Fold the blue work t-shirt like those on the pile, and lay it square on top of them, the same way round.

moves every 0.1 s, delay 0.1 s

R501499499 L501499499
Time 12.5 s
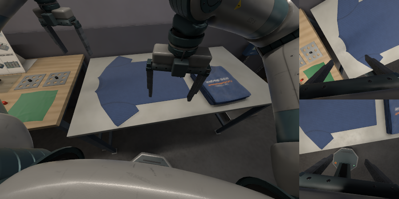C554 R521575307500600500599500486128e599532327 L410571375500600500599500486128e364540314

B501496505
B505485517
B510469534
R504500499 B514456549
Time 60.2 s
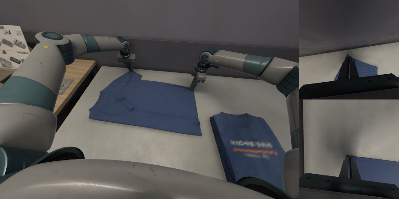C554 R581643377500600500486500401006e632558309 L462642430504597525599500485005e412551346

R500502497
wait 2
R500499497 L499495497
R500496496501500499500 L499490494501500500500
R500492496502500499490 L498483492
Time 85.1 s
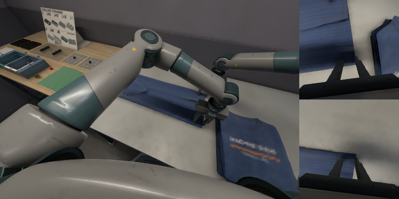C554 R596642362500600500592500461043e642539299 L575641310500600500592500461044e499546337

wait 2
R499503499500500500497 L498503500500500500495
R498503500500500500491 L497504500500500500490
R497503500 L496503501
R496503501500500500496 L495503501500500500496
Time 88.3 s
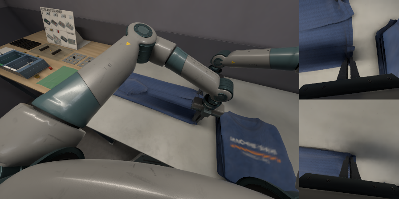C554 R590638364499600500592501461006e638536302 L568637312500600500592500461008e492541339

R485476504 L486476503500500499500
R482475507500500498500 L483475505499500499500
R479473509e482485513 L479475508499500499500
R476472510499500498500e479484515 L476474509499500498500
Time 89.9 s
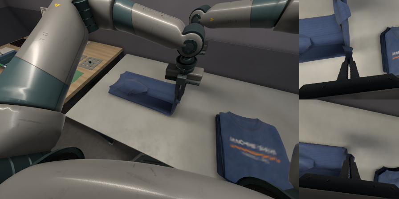C554 R557600378509600496592491461005e606516319 L535600326509600496592490461007e445519347

R466475512499500497500e456491514 L466475513499500497500
R468476512499500497500 L468476513499500497500e457495494
R470477512499500497500 L470477512498500497500e460496494
R473479512499500497500 L473479512
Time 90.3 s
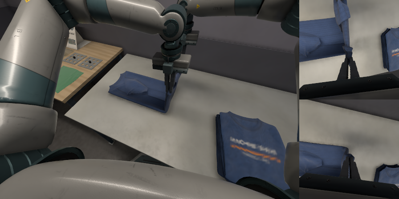C554 R546591382512599495591486461005e592512323 L524591331513599495591486461007e430517345

R475480511499500497500 L475481511499500498500
R477482510500500497500 L476483510499500498500
R478484508 L478484508499500498500
R481485507500500498500 L482486507499500498500
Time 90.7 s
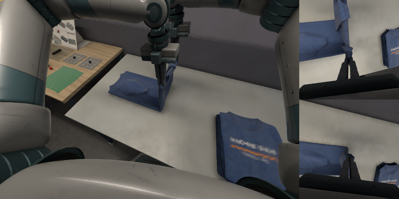C555 R537585386516599493591483461005e580511325 L515585335516598494591483462007e419517342

R484488505 L485488505
R491492503
R496496501500500499500 L496496501
hold
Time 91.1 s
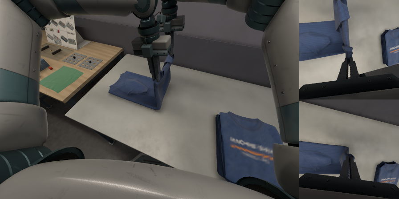C554 R532582388517598493590482461005e574511326 L511582337518598493590481462007e414517341

hold
hold
hold
hold
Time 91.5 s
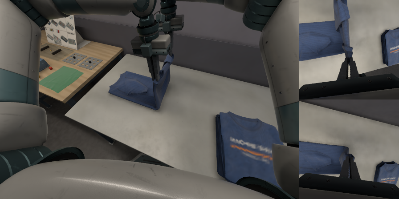C554 R532581389518598493590481461005e573511326 L510581337517598493591481462007e414517341

hold
hold
hold
hold
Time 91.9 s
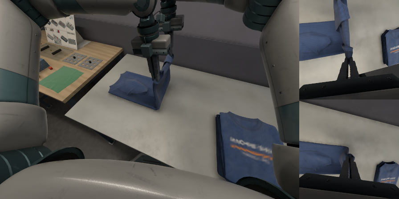C554 R532581389518598493590481462005e573511326 L510581337517598493591481462007e414517341

hold
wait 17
R501499498 L501499498
R502499498
R503499497 L502499497 B501501501
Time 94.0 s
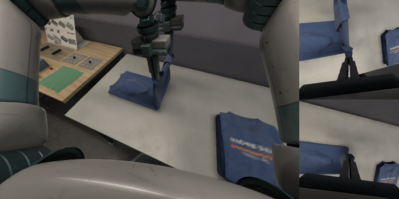C554 R532582388518598493590481462005e574511326 L510581337517598493591481462006e414517341

R504499497 L504499497 B501502501
R505499496 L505499496 B502503501
R506499495 L505499496500501500500 B502504501
R508499494500501500500 L506499495 B503505502
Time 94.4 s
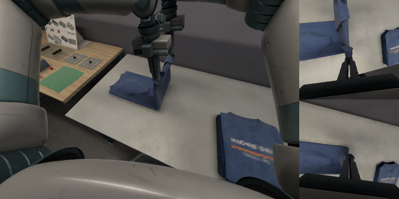C554 R533582388518598493590481462005e575511326 L511581336517598493590481462006e415516341

R508499493 L508499494 B503505502
R509499492 L509499493 B504506502
R511499491 L511499492 B505507503
R513499491500501500500 L511499491500501500500 B505507503
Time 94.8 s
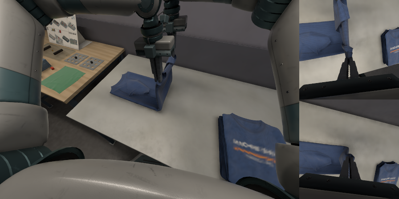C554 R536582386518598493590481461005e579510325 L514581335517598493590481461006e418516342

R513499490 L511499491 B505508503
R515499489 L513499490 B506509504
R516498488500501500500 L514499489500501500500 B506510504
R516499488 L515499489 B506510504
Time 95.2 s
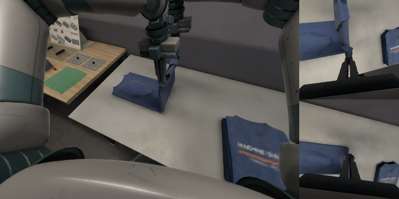C554 R541582383518598493590481460005e585509324 L518581332517598492590481460006e422515343

R518499487499501500500 L516500488e516496501 B507510504
R519499486499501500500e518496492 L517499486500501500500 B508511505
R520499486499502500500 L517499486 B508512505
R520499485 L517499486500502499500 B508513505
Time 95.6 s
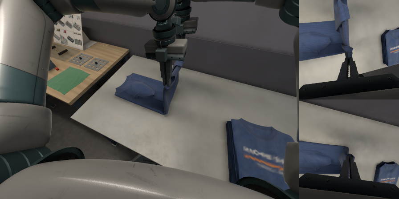C554 R547581379517598492589481459005e592506321 L524581328517598492589481459006e428512343

R519498484 L517499485 B508513505
R521499484500501500500 L518499485500502499500 B508513506
R522499483500502500500 L520499484 B509513506
R523499482 L521499484500502500500 B509514506
